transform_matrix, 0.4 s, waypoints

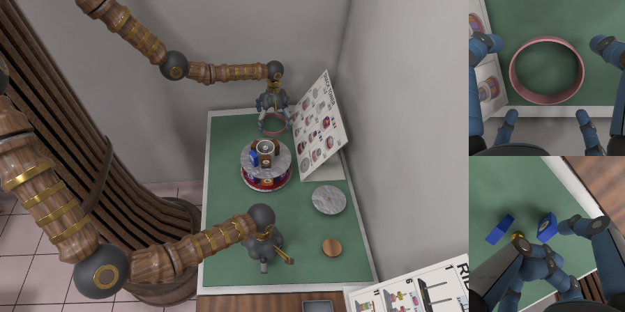R 600 -311 112, 0 0 -100, -100 -2 0, 0, tips 0 20 149, 35 0 179, 0 -24 109, -35 0 179. L 684 374 73, 0 0 -100, -70 -72 0, 162, tips 0 91 179, 91 0 179, 0 -91 179, -91 0 179. Base. Camera 602 -698 1195, -8 60 -79, 100 0 -9
right matrix: 0.015 -1.000 0.001 0.600 -1.000 -0.015 0.000 -0.311 0.000 -0.001 -1.000 0.112; gripper: 0.000; thumb: 0.000 0.020 0.149; index: 0.035 0.000 0.179; middle: 0.000 -0.024 0.109; ring: -0.035 0.000 0.179
left matrix: 0.719 -0.695 -0.002 0.684 -0.695 -0.719 0.002 0.374 -0.003 0.000 -1.000 0.073; gripper: 0.162; thumb: 0.000 0.091 0.179; index: 0.091 0.000 0.179; middle: 0.000 -0.091 0.179; ring: -0.091 0.000 0.179
base: 0.000 0.000 0.000

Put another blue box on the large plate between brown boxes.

right matrix: 0.014 -1.000 0.000 0.600 -1.000 -0.014 0.000 -0.310 0.000 0.000 -1.000 0.086; thumb: 0.000 0.028 0.138; index: 0.034 0.000 0.179; middle: 0.000 -0.026 0.113
left matrix: 0.719 -0.695 -0.003 0.684 -0.695 -0.719 0.000 0.374 -0.002 0.002 -1.000 0.073; thumb: 0.000 0.090 0.179; index: 0.092 0.000 0.179; ring: -0.092 0.000 0.179
